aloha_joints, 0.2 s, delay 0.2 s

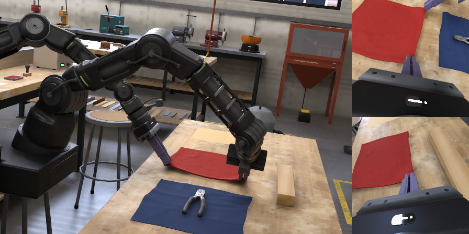R joints 102 32 20 82 42 57 -115, 261 -728 34, 71 3 -71, 0 -100 -3, 3. L joints -57 71 12 76 -13 17 -19, 288 -473 32, 3 -62 -78, -100 -1 -4, 4. Torso joints 542. Camera -1219 -763 530, 96 18 -22, 20 -97 11
[-0.994, 1.237, 0.213, 1.321, -0.233, 0.300, -0.335, 0.04, 1.781, 0.552, 0.343, 1.423, 0.730, 0.991, -2.000, 0.03, 0.542]

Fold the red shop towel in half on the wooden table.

[-1.015, 1.142, 0.206, 1.411, -0.225, 0.305, -0.304, 0.05, 1.820, 0.466, 0.345, 1.491, 0.751, 1.026, -2.009, 0.05, 0.542]
